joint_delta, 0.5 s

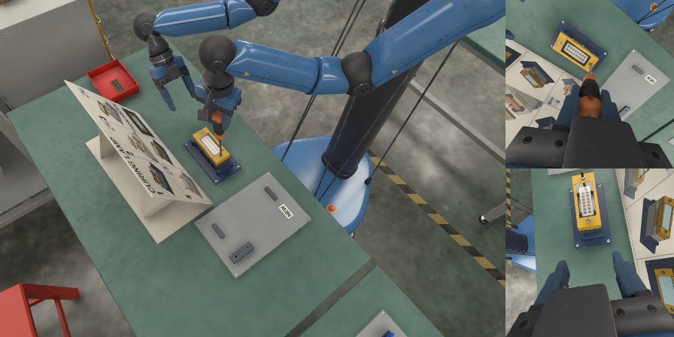R joints 26 21 67 32 -103 -113, 513 -297 951, 0 57 -82, 100 0 0, 68. L joints -35 33 77 0 -109 -123, 523 -99 1073, 0 -1 -100, -37 93 -1, 31. Torso joints 845. Base. Camera 844 347 1824, -35 -34 -88, -76 65 5

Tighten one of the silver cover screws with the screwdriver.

R500500499500501500500 L500501505500493509470 B500500500
